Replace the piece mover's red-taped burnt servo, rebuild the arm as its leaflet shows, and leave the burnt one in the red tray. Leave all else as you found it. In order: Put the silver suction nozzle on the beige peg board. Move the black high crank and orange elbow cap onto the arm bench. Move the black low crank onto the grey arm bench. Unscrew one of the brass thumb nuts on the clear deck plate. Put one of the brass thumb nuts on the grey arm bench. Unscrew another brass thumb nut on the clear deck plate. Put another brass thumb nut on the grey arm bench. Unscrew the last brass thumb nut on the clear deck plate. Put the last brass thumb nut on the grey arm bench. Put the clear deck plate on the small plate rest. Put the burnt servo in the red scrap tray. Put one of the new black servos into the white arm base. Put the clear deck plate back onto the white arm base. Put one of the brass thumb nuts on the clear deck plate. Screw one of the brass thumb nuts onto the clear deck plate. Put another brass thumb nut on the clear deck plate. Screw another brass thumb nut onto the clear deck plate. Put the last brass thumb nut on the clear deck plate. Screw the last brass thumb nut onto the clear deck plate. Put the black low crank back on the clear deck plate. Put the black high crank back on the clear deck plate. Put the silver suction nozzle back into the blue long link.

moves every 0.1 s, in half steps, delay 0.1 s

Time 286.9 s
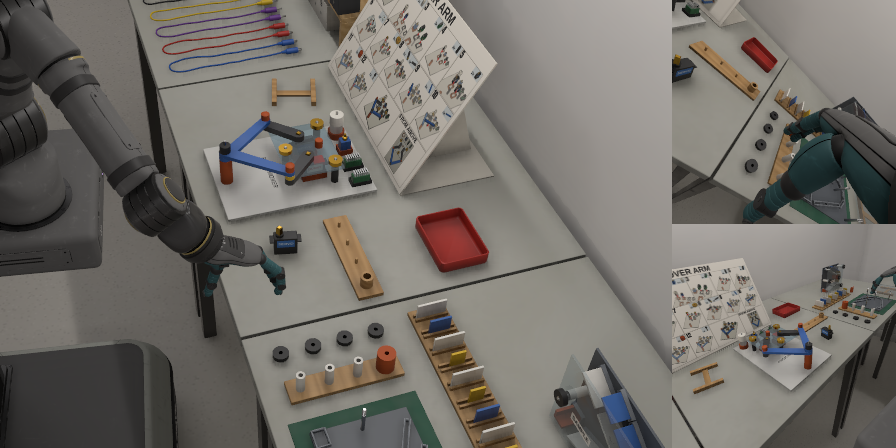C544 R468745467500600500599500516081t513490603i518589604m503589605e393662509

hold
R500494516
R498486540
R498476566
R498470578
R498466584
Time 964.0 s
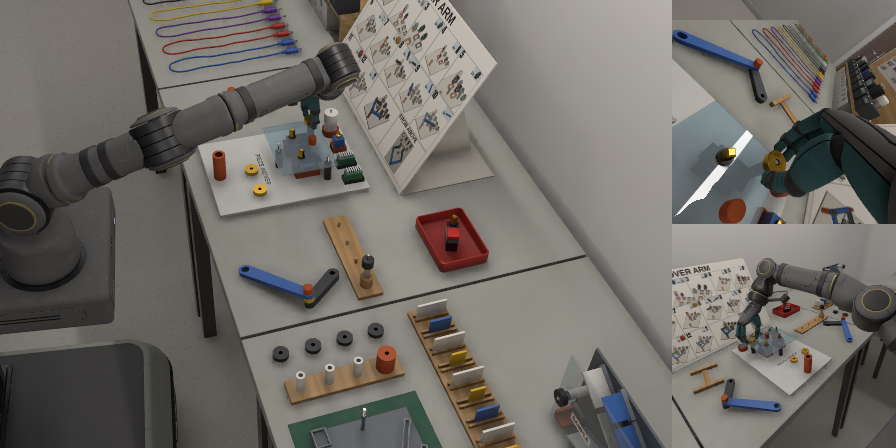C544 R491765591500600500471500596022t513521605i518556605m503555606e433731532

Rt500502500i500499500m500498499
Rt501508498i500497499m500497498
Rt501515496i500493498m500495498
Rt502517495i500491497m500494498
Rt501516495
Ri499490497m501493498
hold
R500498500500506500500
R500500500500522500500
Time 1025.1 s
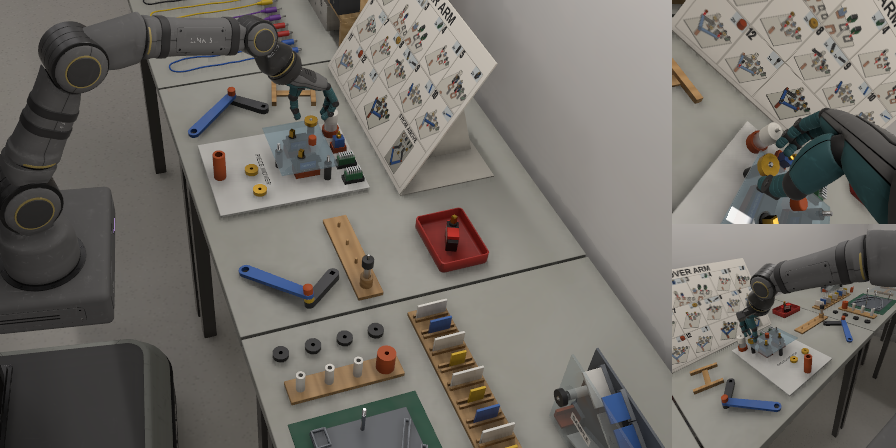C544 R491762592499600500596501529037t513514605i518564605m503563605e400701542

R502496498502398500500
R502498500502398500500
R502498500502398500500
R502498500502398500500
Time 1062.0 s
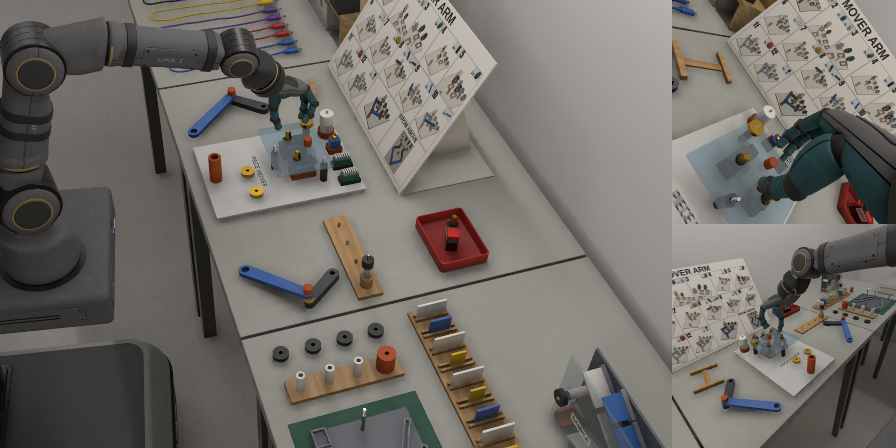C544 R481754575501600500582499557038t513514605i518565606m504564605e388695533

R480504460500452500500
R480502460500452500500
R480502460500452500500
R478504460500452500500
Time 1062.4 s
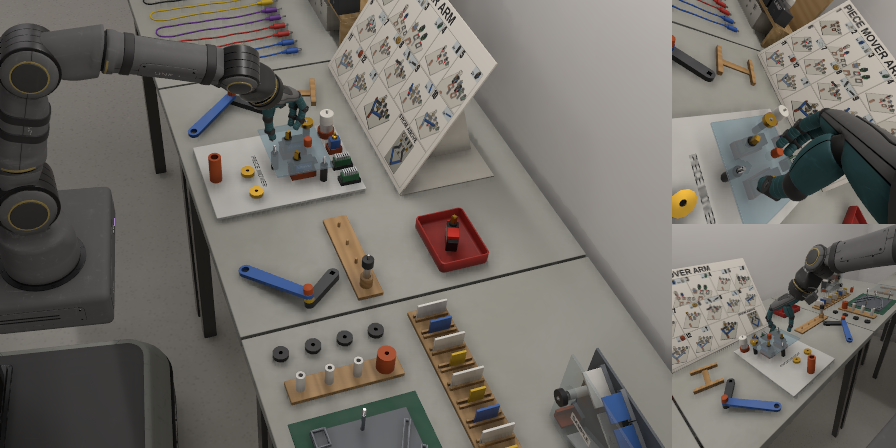C544 R478755569501600500565499576038t513514605i518565606m504564605e387695531

R478506460500452500500
R478506460500452500500
R478506458500454500500
R478506458500454502500
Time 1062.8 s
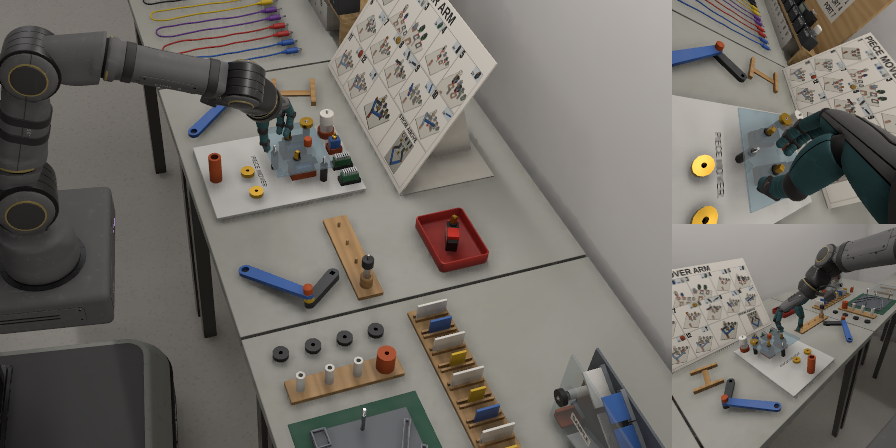C544 R475755563501600500544499590038t513514605i518565606m504564605e388695530

R478508458500454502500
R478508460500454502500
R478508460500452500500
R480508460500452500500
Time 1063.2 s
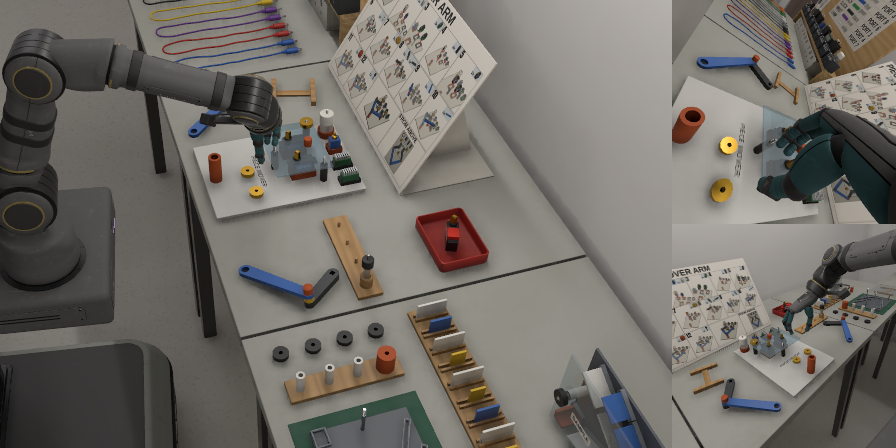C544 R471757556501600501518499598038t513514605i518565606m504564605e392696529

R480510462500454500500
R484518472498462500500
R488528484498470502500
R492536492498476502500
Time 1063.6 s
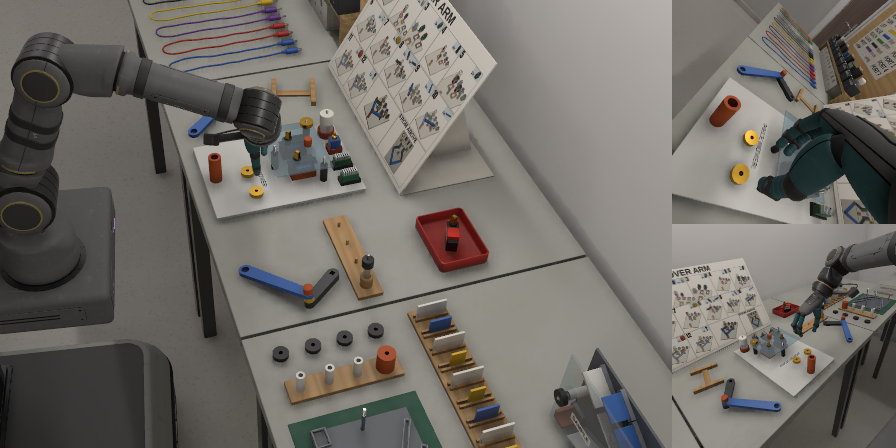C544 R468758552501600501498499600038t513514605i518565606m504564605e394697529

R494540496500480502500
R496538498500486500500
R498538498
R502536500
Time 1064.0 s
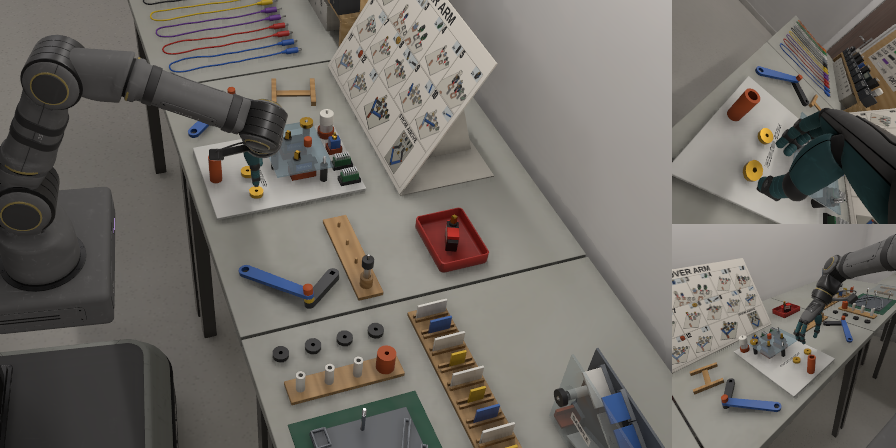C544 R467764551500600500488500599038t513514605i518565606m504564605e397698529

R502532500
R502524500
hold
hold
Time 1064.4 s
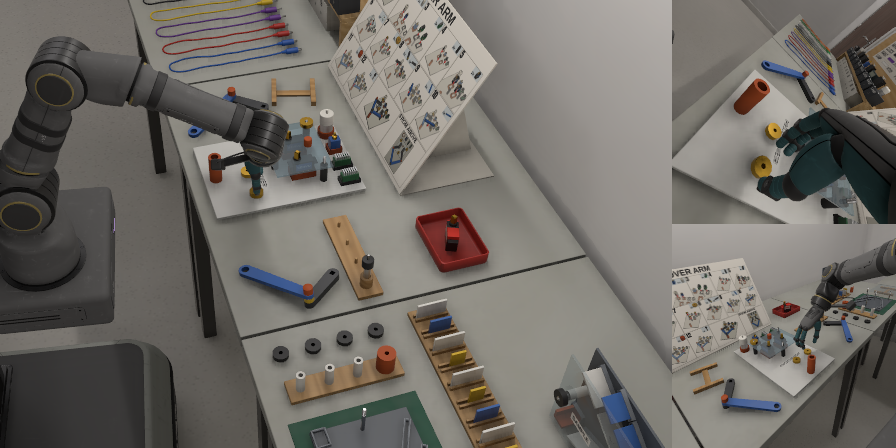C544 R467769551501600500487500599038t513514605i518565606m504564605e399699529

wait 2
R500500500
R500504502
R500508502
R502514504
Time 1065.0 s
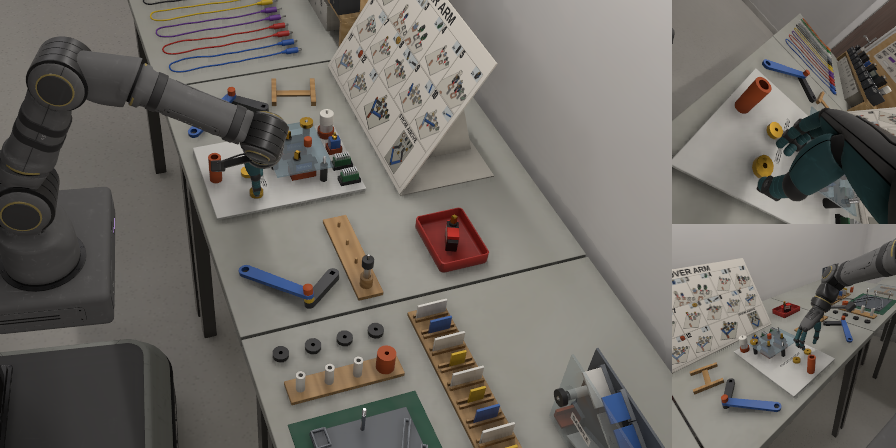C544 R467770551501600500487500599038t513514605i518565606m504564605e399699529

R502516502
R502516502
R500514502
R500514502
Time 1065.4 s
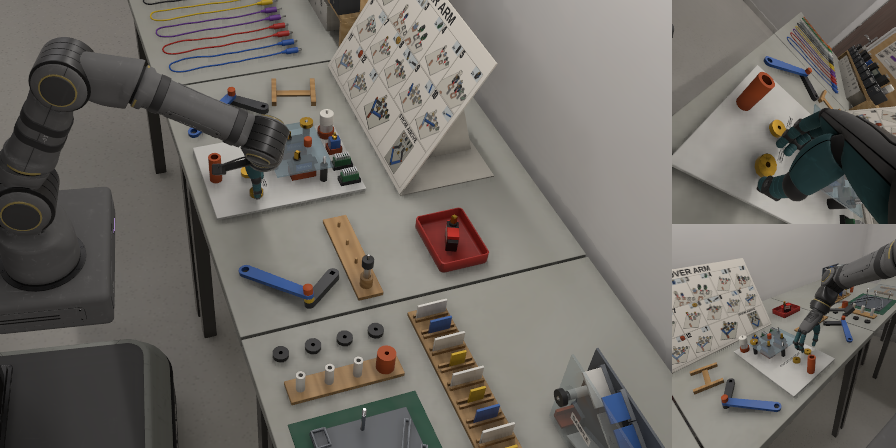C544 R467772552501600500487500599038t513514605i518565606m504564605e400699529

R500514500
R500514500
R500514500
R500512500
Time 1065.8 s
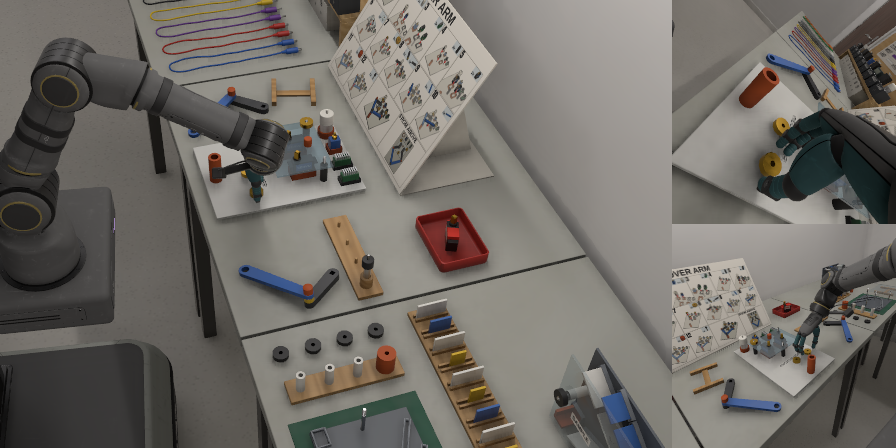C544 R467775552501600500487500599038t513514605i518565606m504564605e401699529

R500510500
hold
hold
hold
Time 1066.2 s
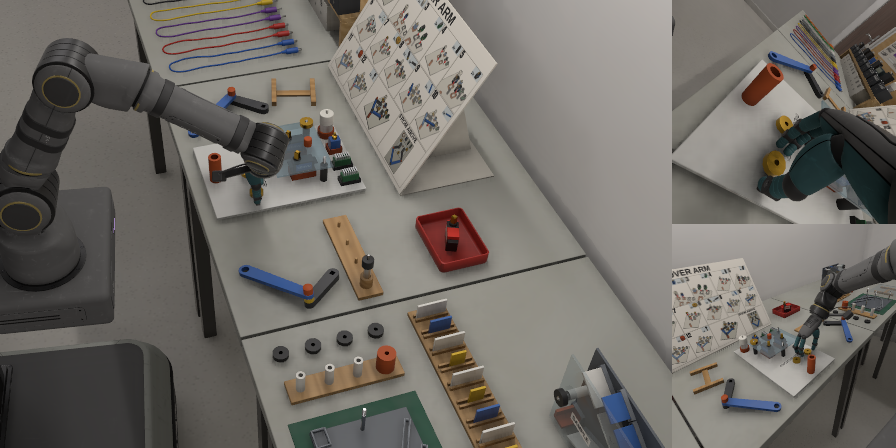C544 R467776552501600500487500599038t513514605i518565606m504564605e401700529

hold
Rt500506500i500494500m500495500
hold
Rt500506500i500494500m500495500
Rt500505500i500494500m500495500
Rt500504500i500494500m500495500
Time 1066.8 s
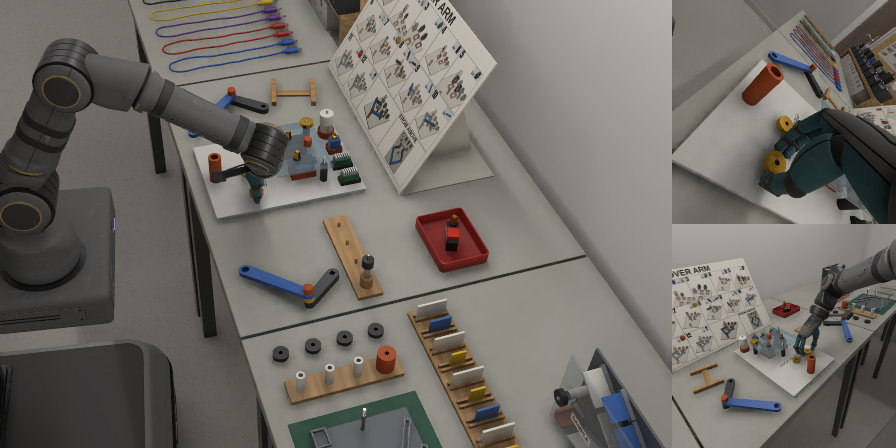C544 R467776552501600500487500599027t513520605i518559606m504559605e401700529

Rt500505500i500494500m500495500
Rt499500500i500499500m500495500
Rm500495500
Rt500506498i500494498m500499499
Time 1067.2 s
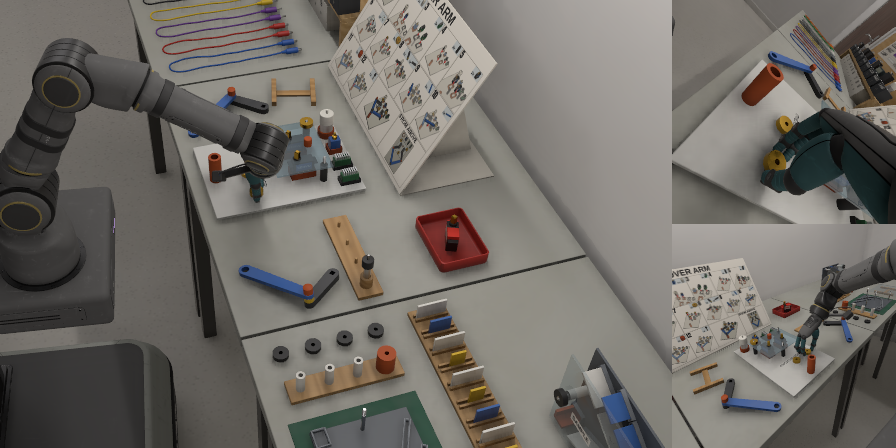C544 R467776552501600500487500599022t513521605i518556606m504555606e401700529

Rt501513497i500490498m500498499
Rt501515496i500490497m500498498
hold
Rm500496498
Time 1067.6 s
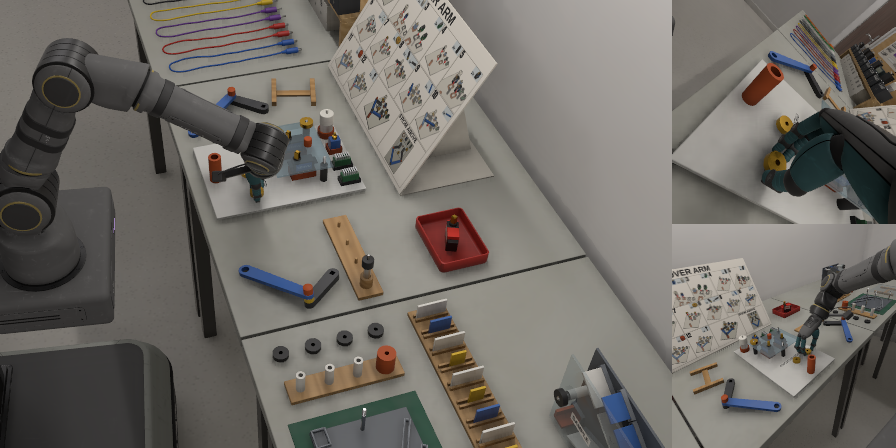C544 R467776552501600500487500599020t513522605i518554606m504554605e401700529

hold
Rt502512497
hold
R500496498
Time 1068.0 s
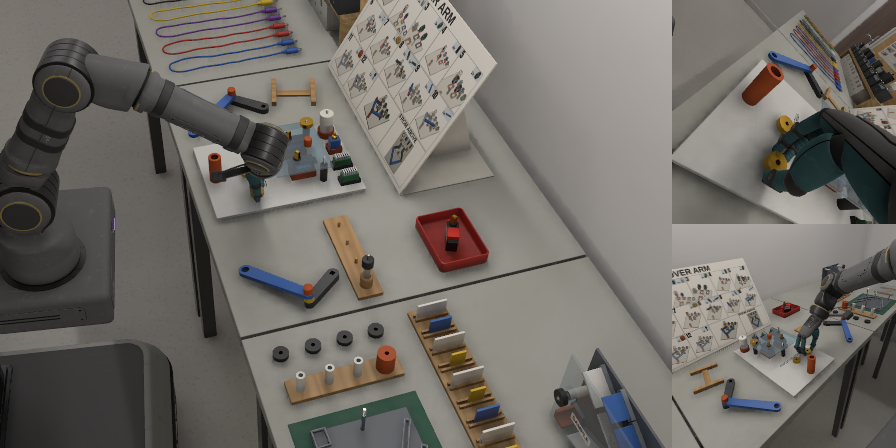C544 R467776552501600500487500599019t512522604i518554605m503554605e401700529

R500492500
R500488500
R500486500
hold
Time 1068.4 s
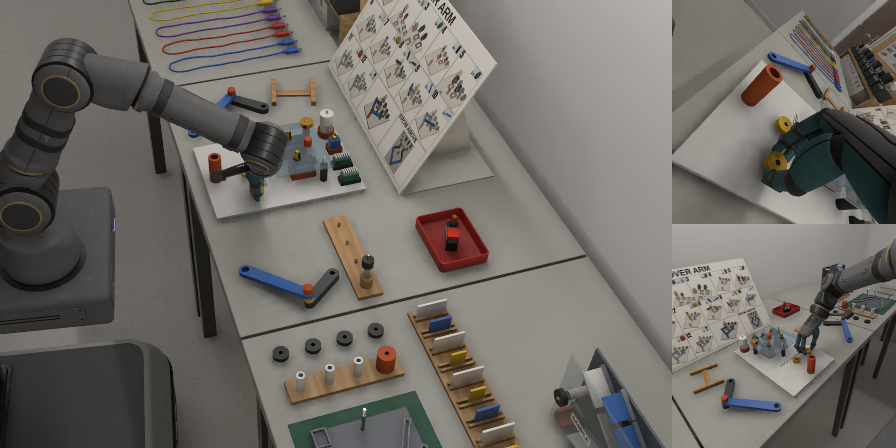C544 R467775552501600500487500599019t513522604i518554605m503554605e401699529

hold
hold
hold
R500484498
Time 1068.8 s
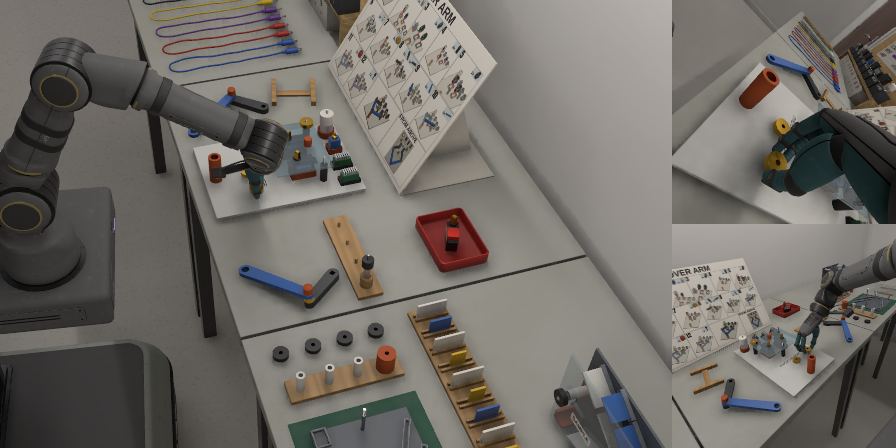C544 R467774552501600500487500599019t513522604i518554605m503554605e400699529

R500470498
R500456498
R500452500
R504450500t503513497
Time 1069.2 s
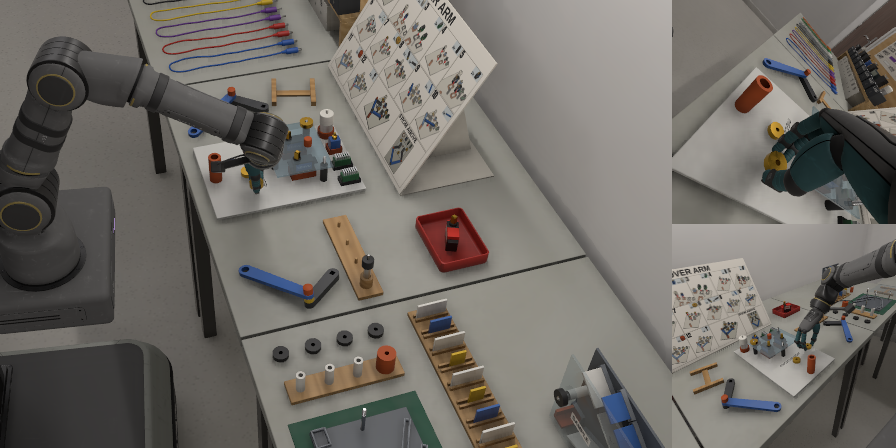C544 R467770552501600500487500599019t513522604i518554605m503554605e399699529

R510452502
R514450504
R522452506
R542460514500502500500
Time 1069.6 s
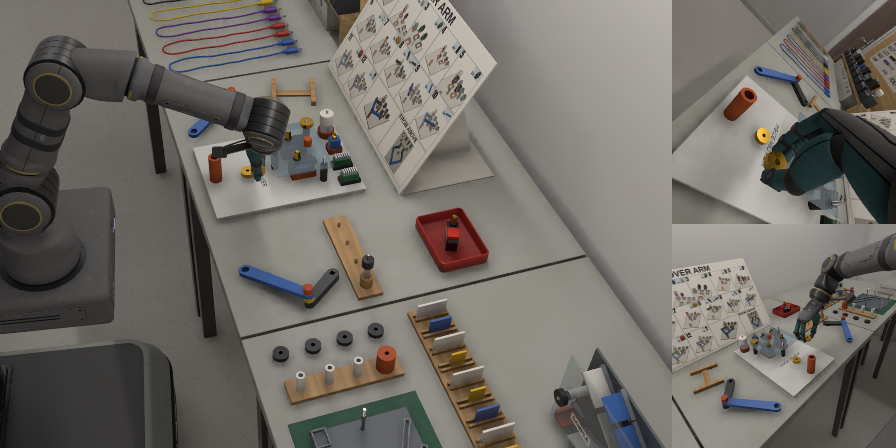C544 R469761553501600500487500599019t514522605i518554605m503554605e398698529

R566470524500504500500
R584480532500506500500
R594486538502508500500i499490497
R598488538502510500500t501515496i499489497
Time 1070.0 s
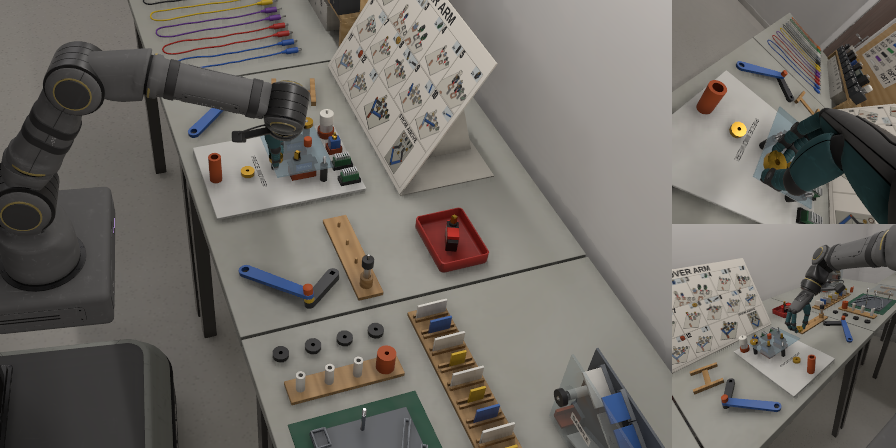C544 R478758556500600500489500599019t514522605i518554605m503554605e404701530

R596488536t501517495i499488496
R580496530500506500500t501518495m500495499
R558504522
R542512516t502517495
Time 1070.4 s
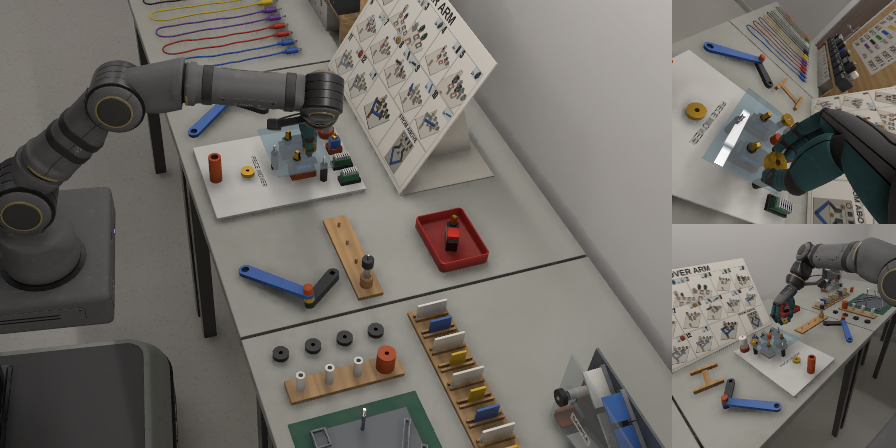C544 R493756562500600500493500600019t513523605i518553606m503554605e420713533

R530514512
R522510508t501512496i499491497m501496498
R512506504
R504502502
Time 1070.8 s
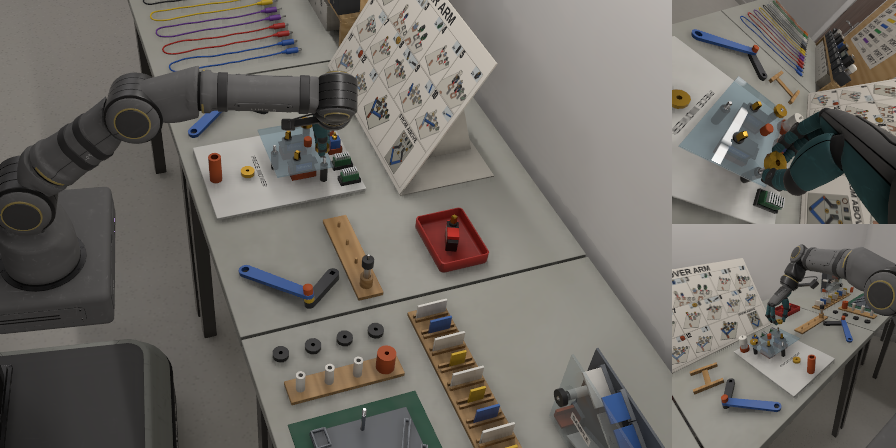C544 R496758563500600500493500600019t513522604i518553605m503554605e423717533

Rt501513497m500497499
hold
hold
hold
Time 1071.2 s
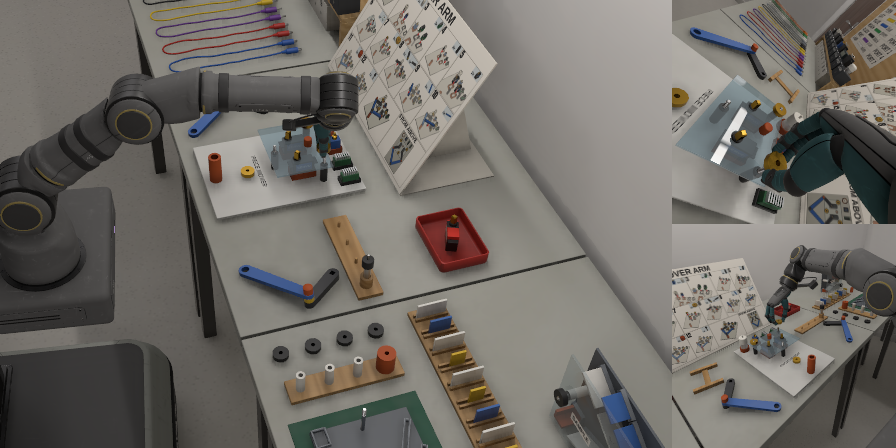C544 R497758564500600500493500600019t513522604i518553605m504554605e424717533

R502500500
R502504500
R504508502
R504512502
R504514502
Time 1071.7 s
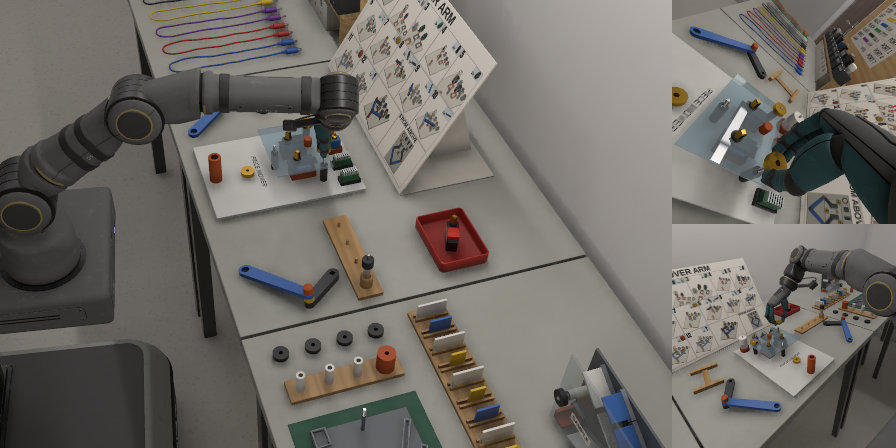C544 R497759564500600500493500600019t513522605i518553605m504554605e424717533

R502512500
R500510500
R500508500
R502508500
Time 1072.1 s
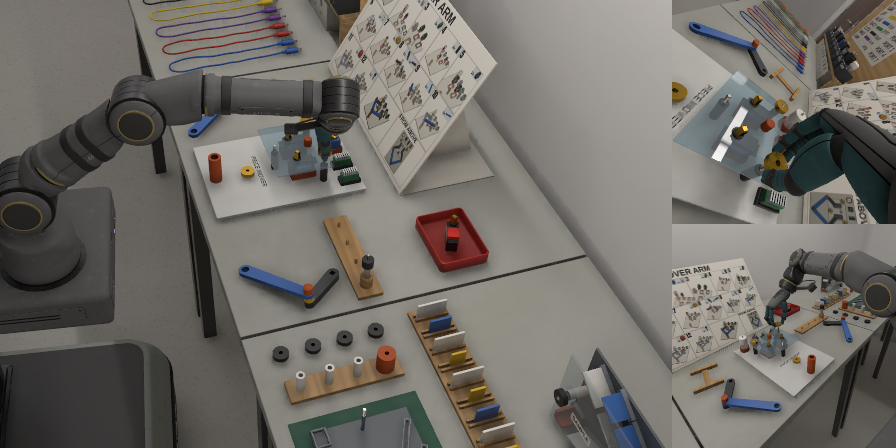C544 R497761564500600500493500600019t513522605i518553605m504554605e424718533

R502508500
R502508500
R500508500
R500506500
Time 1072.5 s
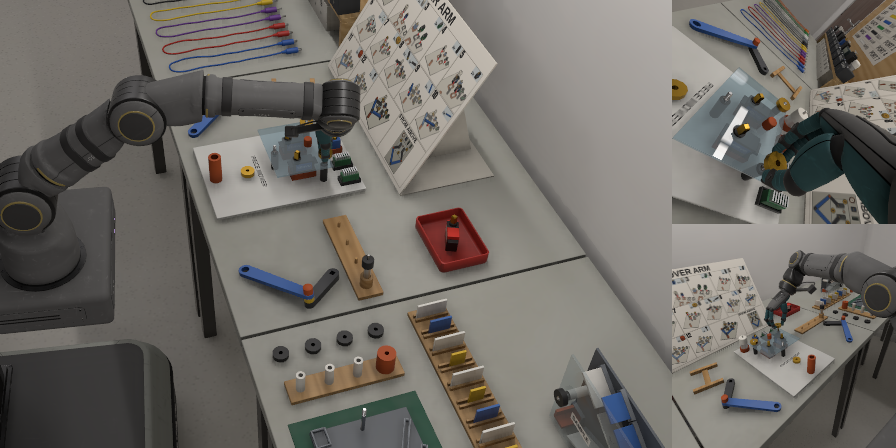C544 R497762564500600500493500600019t513522605i518553605m504554605e424718533

R500508498
R500508498
R500508500
R500506500
